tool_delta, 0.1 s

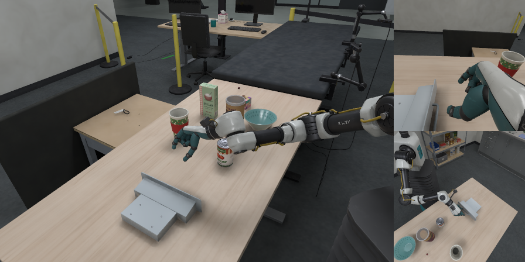R -83 583 746, -54 81 -23, -60 -18 78, 35, tips 15 12 125, 15 81 126, 6 44 74, -10 40 66, -21 39 60. Camera 740, -2 55 83, 100 4 0

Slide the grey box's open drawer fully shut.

R501502494500500500532t500476498i500523498m500500500r500500500l500500500
